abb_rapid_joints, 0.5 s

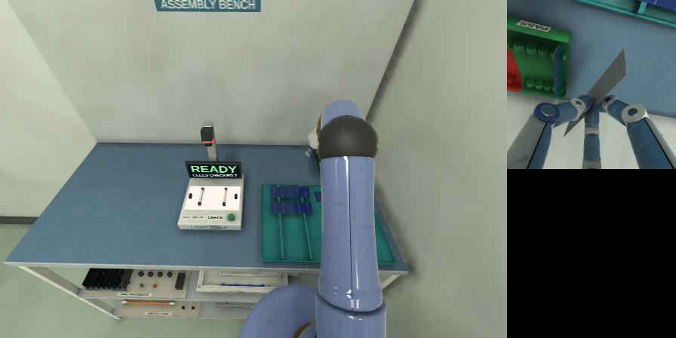R joints -1 44 -18 77 26 40 -97, 706 -87 133, 39 1 -92, 30 94 14, 0, tips 0 -8 147, 5 4 147, -7 5 146. Torso joints 571. Base. Head 0 46. Camera 21 151 737, 70 0 -72, 0 -100 0
MoveAbsJ [-1.5,43.9,-17.7,77.0,26.2,39.9,-97.3], vmax, fine, tool0;
g_MoveTo 0.0;
Set_thumb [0.0,-7.7,146.9];
Set_index [5.4,4.5,146.6];
Set_middle [-6.9,4.5,146.1];
Set_torso [570.9];
Set_base [0.0,0.0,0.0];
Set_head [0.0,45.7];

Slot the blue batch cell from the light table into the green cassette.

MoveAbsJ [11.4,57.8,-12.0,50.7,23.3,52.0,-114.1], vmax, fine, tool0;
Set_thumb [0.0,-1.6,143.8];
Set_index [-0.6,-1.0,142.6];
Set_middle [-1.7,0.4,142.7];
Set_base [0.0,0.2,0.0];
